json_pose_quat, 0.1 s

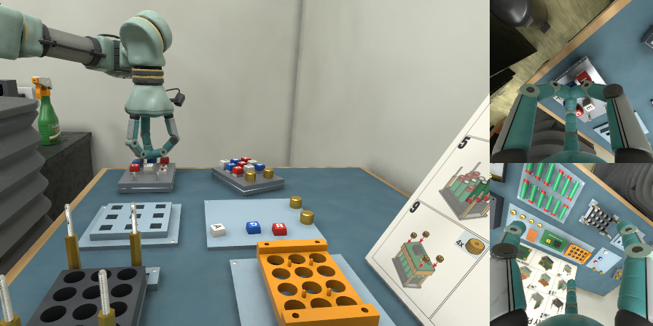R 419 -292 1076, 0 0 -100, 0 100 0, 142, tips 0 -82 147, 71 41 147, -71 41 147. L 365 241 838, 0 -1 -100, 99 -16 0, 0, tips 0 6 133, 6 -4 133, -6 -4 133. Camera 456 -429 1025, 15 95 -28, 99 -15 4
{"right": {"position": [0.419, -0.292, 1.076], "rotation": [0.001, 0.000, -1.000, 0.000], "gripper": 0.142, "thumb": [0.000, -0.082, 0.147], "index": [0.071, 0.041, 0.147], "middle": [-0.071, 0.041, 0.147]}, "left": {"position": [0.365, 0.241, 0.838], "rotation": [0.001, 0.762, 0.647, -0.003], "gripper": 0.000, "thumb": [0.000, 0.006, 0.133], "index": [0.006, -0.004, 0.133], "middle": [-0.006, -0.004, 0.133]}}

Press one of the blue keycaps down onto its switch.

{"left": {"position": [0.365, 0.241, 0.834], "thumb": [0.000, -0.001, 0.128], "index": [-0.003, 0.002, 0.126], "middle": [0.004, 0.002, 0.126]}}
